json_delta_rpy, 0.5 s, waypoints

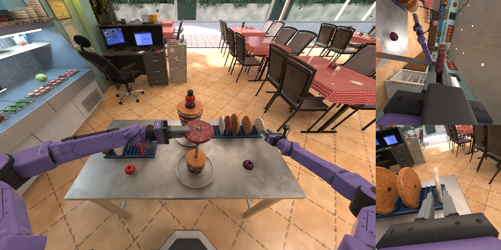R 694 -515 102, 93 1 -37, 1 -100 0, 23. L 474 7 342, 8 -100 0, 0 0 100, 16. Base. Head 0 45. Camera 132 0 717, 71 0 -70, 0 -100 0

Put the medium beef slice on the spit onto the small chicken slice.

{"right": {"position": {"x": -0.2, "y": -0.1, "z": 0.1}}, "left": {"position": {"x": 0.1, "y": -1.0, "z": -121.3}, "rotation": {"roll": -0.1, "pitch": 0.0, "yaw": 0.0}, "grip": 0.11}}
